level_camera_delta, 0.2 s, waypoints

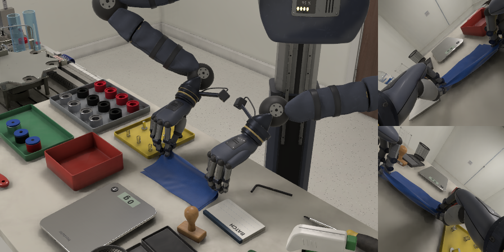R -67 750 1150, -18 95 -27, -63 -32 -70, 0, tips 14 39 125, 21 51 126, 5 51 125, -13 47 122, -27 49 110. L 53 751 1006, -23 97 -9, 82 25 51, 0, tips 15 -38 124, 21 -51 126, 5 -50 124, -13 -47 121, -28 -49 110. Camera 788, -1 51 86, 100 1 0

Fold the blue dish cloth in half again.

R511515509500500499500t503524490i499487494m500494497r500500500l500500500 L512515508501500498500t503480492i498514494m500504498l500500500
